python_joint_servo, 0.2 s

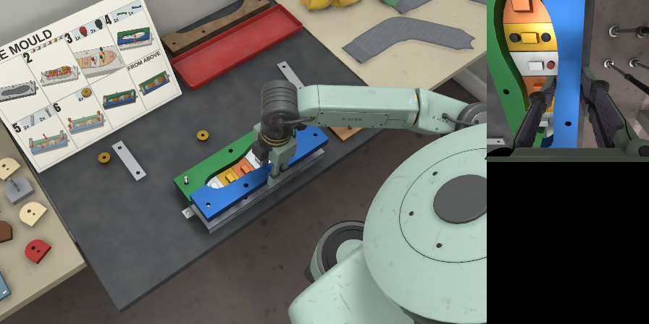R joints 88 110 -67 136 -60 90 143, 518 -66 93, 1 -1 -100, -100 1 -1, 33. Torso joints 580. Base. Camera 143 312 1038, 39 -31 -87, -60 -80 2
arm.servo_j([1.533, 1.928, -1.161, 2.368, -1.047, 1.578, 2.497])
arm.gripper.move(0.033)
torso.move(0.580)
base.move(0.000, 0.000, 0.000)

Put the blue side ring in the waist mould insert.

arm.servo_j([1.536, 1.914, -1.195, 2.391, -1.082, 1.550, 2.503])
arm.gripper.move(0.018)
